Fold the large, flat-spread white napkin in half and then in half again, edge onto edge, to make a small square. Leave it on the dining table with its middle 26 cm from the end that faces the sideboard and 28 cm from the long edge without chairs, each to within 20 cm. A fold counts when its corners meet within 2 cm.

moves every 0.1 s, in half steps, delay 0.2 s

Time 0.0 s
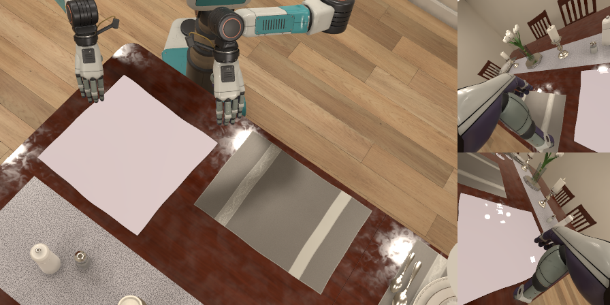C565 R447844456500600500516500401093t515490622i521603619m504605623r487605619l472601598e412835546 L532799418500600500484500599093t515510622i521397619m504395623r487394619l472398598e605766474

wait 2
L494506502503500503500
L488518507507502506500
L480528510512502510500e499510496
R501498502 L473538513517502515500e499510496
L466546517521502520500e498512494
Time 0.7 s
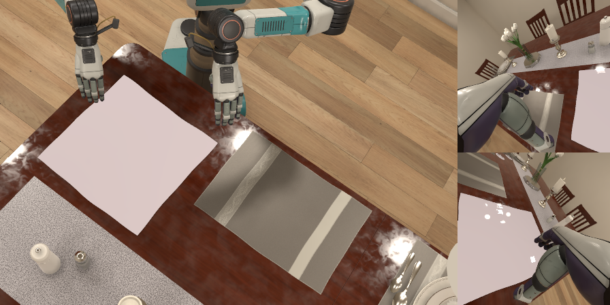C565 R447844456500600500516500401093t515490622i521603619m504605623r487605619l472601598e412835546 L531801419498600503485497599093t515510622i521397619m504395623r487394619l472398598e604768473

L460554524526500524500e499522492
L453560529530498529500e498528490
L445562534536496533500e496532489
L438558539540494538500e494530490
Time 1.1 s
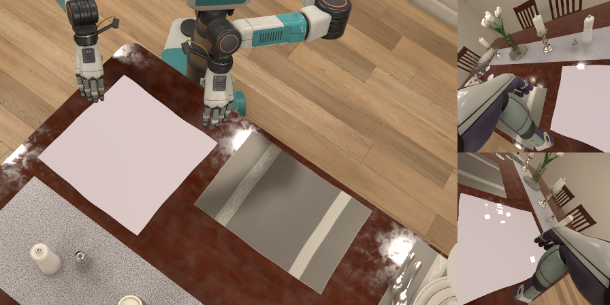C565 R447844456500600500516500401093t515490622i521603619m504605623r487605619l472601598e412834546 L523811424483597519488479597093t515510622i521397619m504395623r487394619l472398598e604771472

L435556542546488540500e496534491
L432552541549482543500e493540488
L429544538552476546500e496546489
L429538532558470546500e492546490
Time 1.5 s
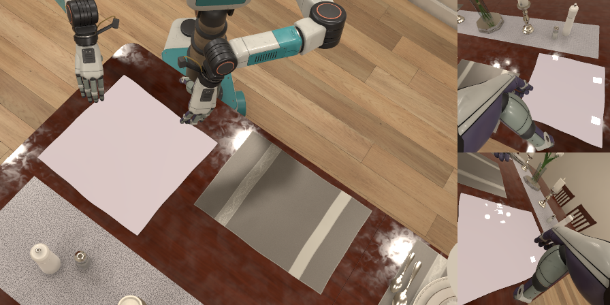C565 R447844456500600500516500401093t515490622i521603619m504605623r487605619l472601598e412834546 L508824433457578545493448585093t515510622i521397619m504395623r487394619l472398598e602778469

L431530520563462546500e493546492
L432518507563454546500e493552492
L436508490566448543500e493554494
L442490471570444544500e490546495
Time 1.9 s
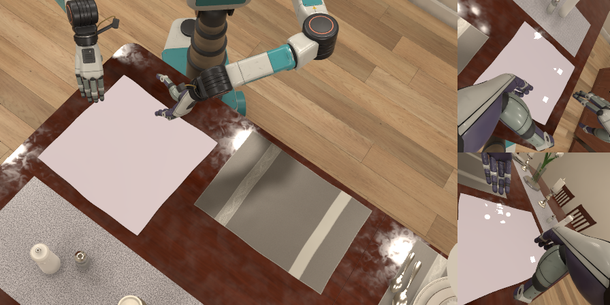C565 R447844456500600500516500401093t515490622i521603619m504605623r487605619l472601598e412834546 L491831440424534556501415553093t515510622i521397619m504395623r487394619l472398598e600788467

L447472456572440543500e486538497
L454460441576440541500e485534499
L465454426579440543500e482532498
L478458414582440541500e482530498
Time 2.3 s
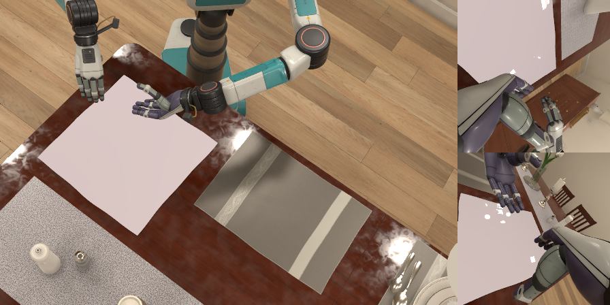C565 R447844456500600500516500401093t515490622i521603619m504605623r487605619l472601598e412834546 L477828433404482522520402507093t515510622i521397619m504395623r487394619l472398598e598798466

L491470411585440538500e480530499
L504486404589440536500e481528501
L519504394594436539500e477524500
L535522386601430540500
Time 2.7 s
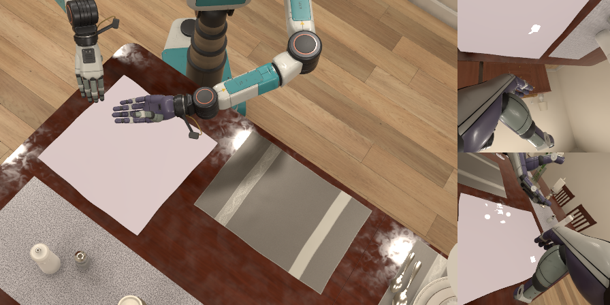C565 R447844456500600500516500401093t515490622i521603619m504605623r487605619l472601598e412835546 L472819412418460459554423467093t515510622i521397619m504395623r487394619l472398598e593805466

L550536391606426543500
L558550407607426544500e471514503
L563560429603430544500
L557562454596432542500
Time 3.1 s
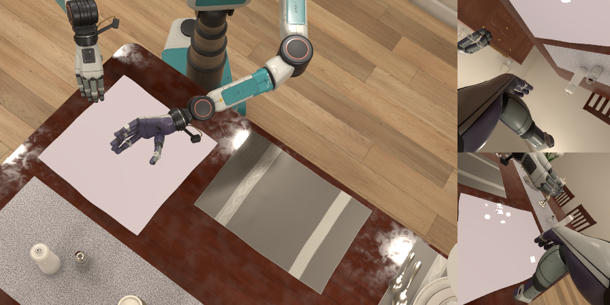C565 R447844456500600500516500401093t515490622i521603619m504605623r487605619l472601598e412835546 L481825386464496407591475466093t515510622i521397619m504395623r487394619l472398598e588810466

L548568479590436540500e473510502
L540566498585442536500e475502501
L531560514577446533500e477504502
L525554525569450529500e480506503
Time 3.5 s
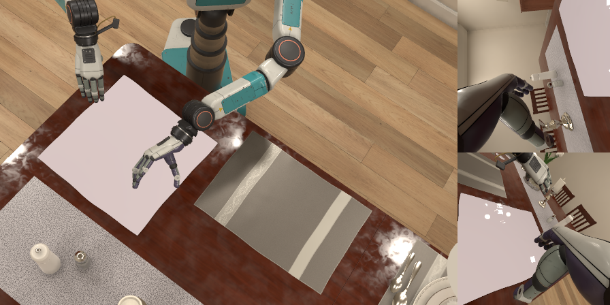C565 R447844456500600500516500401093t515490622i521603619m504605623r487605619l472601598e412835546 L495842376502561421597516515093t515510622i521397619m504395623r487394619l472398598e581812466

L517546528561458524500e482504503
L512536530552464518500
L509530529544468515500
L506522526536474510500
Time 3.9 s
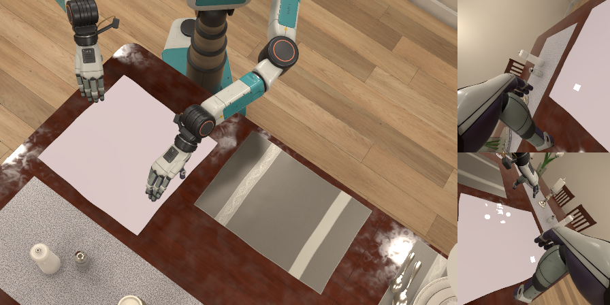C565 R447844456500600500516500401093t515490622i521603619m504605623r487605619l472601598e412834546 L500856382506594466579516559093t515510622i521397619m504395623r487394619l472398598e577813467

L504516522528480506500
L502510516519488505500
L503504507510494503500
hold
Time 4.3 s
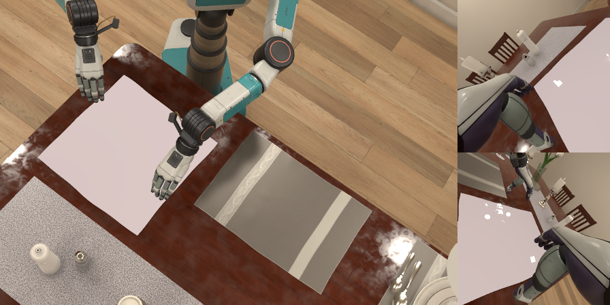C565 R447844456500600500516500401093t515490622i521603619m504605623r487605619l472601598e412835546 L501862389501600495564503577093t515510622i521397619m504395623r487394619l472398598e574815467

L498498501500500500500
hold
hold
R493506494500506500500t500501500i500499501m500498500r500498500l500499501 L502500499t500498500i500501501m500502500r500502500l500501501e504490499
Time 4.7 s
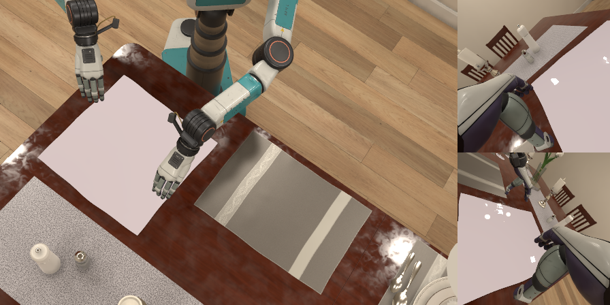C565 R447844456500600500516500401093t515490622i521603619m504605623r487605619l472601598e412835546 L502862390500600500561500579093t515510622i521397619m504395623r487394619l472398598e574815468

R484514487500514500500t500505500i500496501m500495500r500495500l500497502 L502504499t500495500i500505501m500505500r500505500l500503502e503488497
R478524481500520500500t500508500i500493502m500492500r500492500l500494503 L501508502t500492500i500507502m500508500r500508500l500506503e502494499
R474530476500526500500t500510500i500491503m500490500r500490500l500493504 L501510502t500490500i500509502m500510500r500510500l500507504
R473532474498530501500t500511500m500489500r500490500l501492504 L500510500t500489500m500511500r500510500l501508503
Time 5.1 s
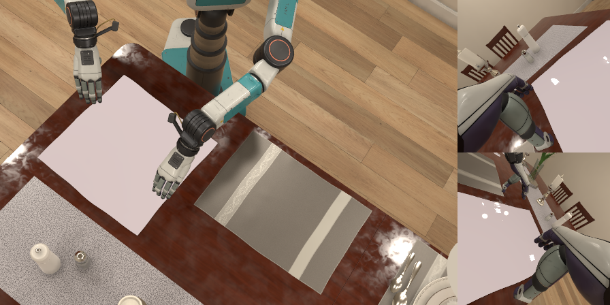C565 R445846455500600500511500401093t515492622i521602620m504603623r488603620l472600599e412835546 L502863389500600500561500579093t515508622i521399620m504397623r488397620l472400599e574813467

R473534474498530501500t500511500i500494502m500489500r500490500l501493503 L500512500t500489500i500507502m500511500r500510500l501507503
R476536477500532500500t500511500i500493501m500489500r500490500l501493503 L500512500t500489500i500508502m500511500r500511500l500507503
R479536480500532500500t500509500i500491501m500489500r500489500l500492503 L501512502t500491500i500510501m500511500r500511500l500506502
R480536482498532501500t500506500i500489500m500495500r500495500 L501512502t500494500i500509500m500505500r500504500l500507502
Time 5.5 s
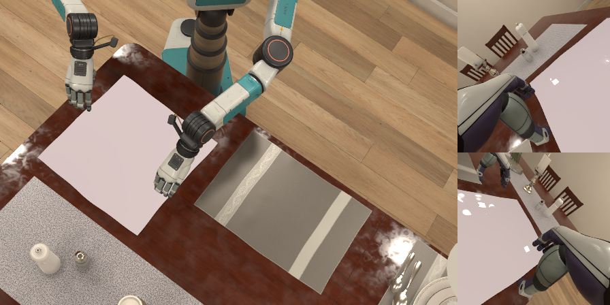C565 R439853449500600500489500401071t515505622i521592622m504589623r488590620l472591604e412834545 L502865390500600500561500579070t515495622i521408622m504411623r488410620l472409603e574814467

R483536485498532501500t500505500i500495500m500495500r500496500l500496501 L500512500t500495500i500508500m500505500r500504500l500503501
R487536488500532500500t500504500i500496500r500497500l500496501 L500512500t500496500i500503500r500503500l500502501
R490536491501532502500t500498500i500497500m500498500 L501512502t500501500i500503500l500503501
R493534494501530502500t501512497i500488499m500494499 L501512502t499500500
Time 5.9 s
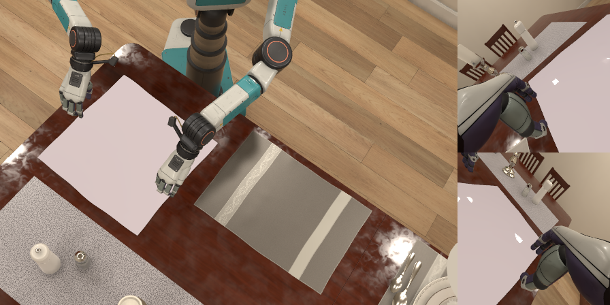C565 R435862445500600500465500406051t515515622i521581623m504580623r488581620l472583606e412835542 L502868390500600500561500579050t515485622i521420623m504420623r488419620l472417606e573816468

R497530497498526501500t500499500i500498500m500499500e498498488 L500510500t500500499i500501500m500501500
R497522499498520501500t500499500i499500500 L500506500t501489498i500506500m500503499
R498514501500514500500t499496501i500504500m500503500 L500504500t500499500i500501500m500499500
R501506502i500502500 Li500499500m500499500
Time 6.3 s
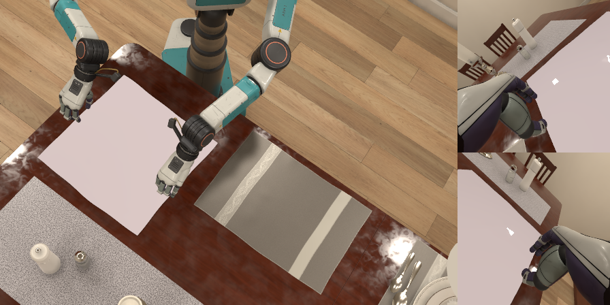C565 R433870443500600500444500417038t516521621i521573623m504575623r488578620l472580607e412835538 L502871390500600500561500579046t515484622i521422623m504423623r488422620l472420607e573817468

R501502502500502500500 Li500497500
hold
hold
hold
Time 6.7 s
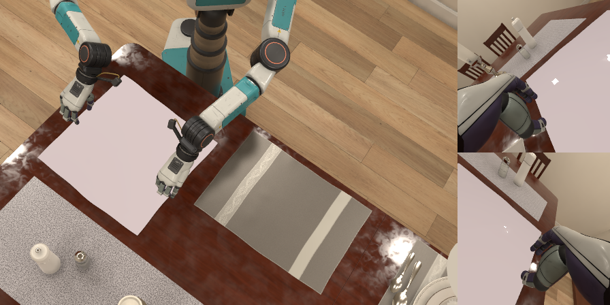C565 R433872443500600500439500421045t515517622i521577623m504578623r488578620l472579607e412835537 L502872390500600500561500579044t515482622i521423623m504423623r488422620l472420607e572817468

hold
L501498502
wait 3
R500512500 L501510502
R498528501 L501524504
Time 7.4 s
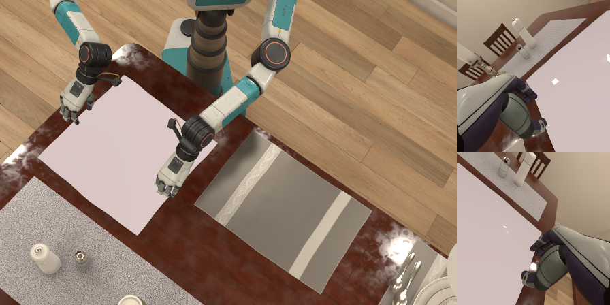C565 R433872443500600500439500421046t515517622i521578623m504578623r488578620l472579607e412835537 L502872390500600500561500579045t515483622i521423623m504423623r488422620l472420607e573817468

R498540501 L500538504500498500500
R498544501500498500500 L500546504
R497540499 L501540502
R500532500 L501532502
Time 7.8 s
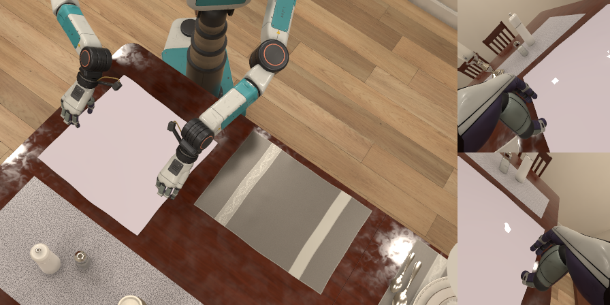C565 R433879443500600500439500421046t515517622i521578623m504578623r488578620l472579607e412837538 L502878390500600500561500579045t515483622i521423623m504423623r488422620l472420607e572820469

R501520502 L498522501
R501512502 L500514500
R500510500
hold
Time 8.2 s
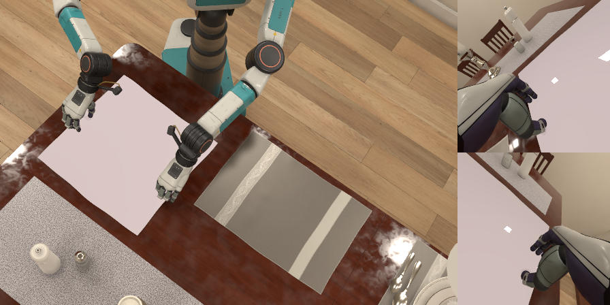C565 R432884443500600500439500420045t515518622i521578623m504578623r488578620l472579607e414839539 L502884390500600500561500579045t515483622i521423623m504423623r488422620l472420607e570824471

Rt501500500
Lt501499500
Rt501501500i500498500m500499500r500498500l500498500 Lt501498500i500502500m500501500r500502500l500502500
R499506503t501504500i500495500m500496500r500495500l500495501 L500506500t500495500i500506500m500505500r500505500l500505501
Rr500494500 L500504500r500506500l500504501
R500504500i500496500m500496500r500494500l500494501 Li500506500m500505500r500506500l501504501
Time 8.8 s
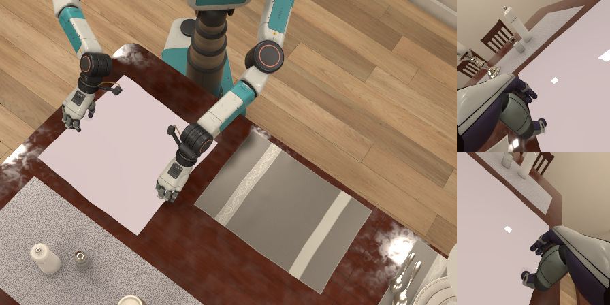C565 R433884443500600500440500420045t514517621i521577623m504577622r488578620l472579607e414839539 L502884390500600500561500579045t515483622i521423623m504423623r488422620l472421607e569824471

Ri500496500m500496500r500494500l500494500 Lt501496500i500506500m500504500r500506500l501506500
Rt500504500i500496500r500494500l500497500 Li500506500m500504500r500506500
Ri500496500m500496500r500494500l500497500 Lt501496500i500506499m500504500r500506500l500504500
Rt500504500i500496500r500494500l500495500 L503504501t500496500i500507499m500505500r500506500l500505500
